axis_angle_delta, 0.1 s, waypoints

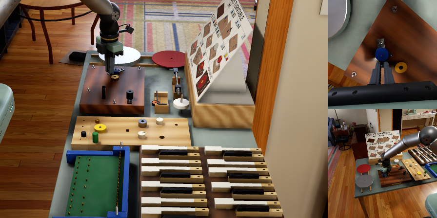R 438 420 828, 0 0 -100, 63 -78 -1, 7. Base. Camera 542 -1275 1673, 5 86 -51, 100 -4 5

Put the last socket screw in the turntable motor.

position: 0.0 -0.1 -0.1; rotation: -1.00 -0.04 0.05 0.2; gripper: 2.1
base: 0.0 0.0 0.0
